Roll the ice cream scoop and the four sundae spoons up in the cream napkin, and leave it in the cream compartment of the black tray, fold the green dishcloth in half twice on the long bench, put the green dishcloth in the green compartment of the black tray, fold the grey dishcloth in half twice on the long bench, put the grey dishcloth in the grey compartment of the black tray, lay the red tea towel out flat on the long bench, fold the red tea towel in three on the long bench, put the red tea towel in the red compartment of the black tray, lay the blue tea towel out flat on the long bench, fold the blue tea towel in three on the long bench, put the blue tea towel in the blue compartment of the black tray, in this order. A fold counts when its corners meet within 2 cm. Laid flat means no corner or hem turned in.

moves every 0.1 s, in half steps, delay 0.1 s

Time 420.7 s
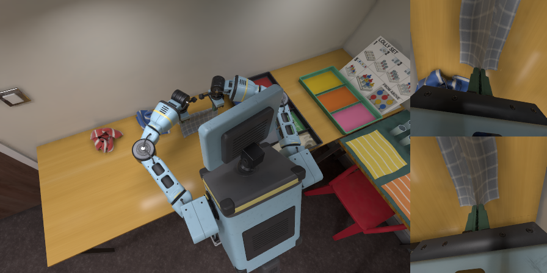C562 R524761434499600501455499590002e599713415 L478760410498600502544503410002e443712341

R501462481504490501500 L509464467502490501500
R504464480502488501500 L511466466502490501500
R503464482502488501500 L513470466501490503500
R501470486502492501500 L510474469501492503500
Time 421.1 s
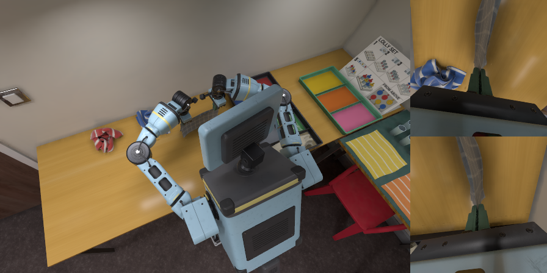C562 R525753430498600503448496585002e601709414 L480753403498600504551504414002e439708337

R501478487502494501500 L507480477500494500500
R500488494 L502488488500496500500e497484490
Le500490496
hold
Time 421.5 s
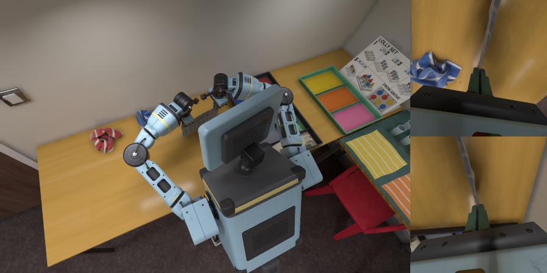C562 R525747427497600505444495583002e601706414 L482748398496600504555506417002e438704334

hold
L500500500
hold
hold
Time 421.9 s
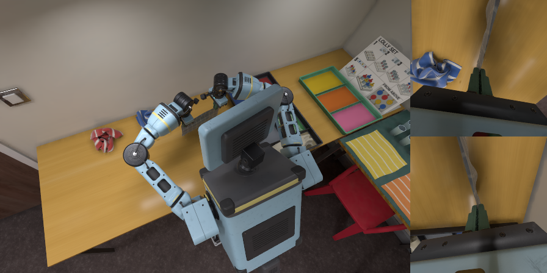C562 R525747427497600504444495583002e601706414 L482748398496600504555506417002e438704334

hold
hold
hold
hold
